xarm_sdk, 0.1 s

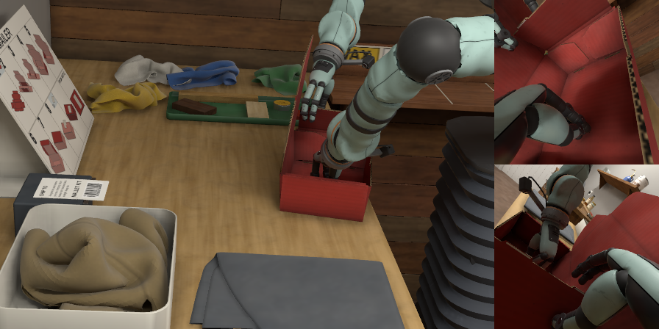R 452 -74 127, 10 22 -97, 40 88 24, 53, tips 11 6 104, 18 72 105, 3 72 105. L 425 35 13, -8 -14 -99, -45 89 -9, 0, tips 11 -41 102, 17 -38 104, 3 -39 102. Base. Camera 615 1386 645, -2 -92 -40, -100 -1 7
right.set_servo_cartesian([451.6, -74.2, 127.1, 165.9, 0.2, 155.4])
right.set_gripper_position(561)
right.move_thumb(10.9, 5.8, 104.0)
right.move_index(18.3, 71.6, 105.2)
right.move_middle(3.2, 71.7, 105.0)
left.set_servo_cartesian([425.2, 35.0, 13.1, -174.6, -7.5, -154.1])
left.set_gripper_position(0)
left.move_thumb(11.2, -41.3, 102.0)
left.move_index(17.5, -37.8, 104.0)
left.move_middle(3.2, -38.5, 102.2)
base.move(0.0, 0.0, 0.0)

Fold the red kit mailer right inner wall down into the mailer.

right.set_servo_cartesian([443.8, -67.9, 121.7, 166.3, -0.2, 157.4])
right.set_gripper_position(543)
right.move_thumb(14.5, 8.0, 104.6)
right.move_index(18.2, 71.7, 105.2)
left.set_servo_cartesian([424.5, 36.3, 7.6, -174.7, -7.9, -154.0])
left.move_thumb(16.8, -62.6, 89.0)
left.move_index(15.6, -21.9, 95.0)
left.move_middle(4.3, -31.9, 99.5)
base.move(-0.1, 0.1, 0.0)
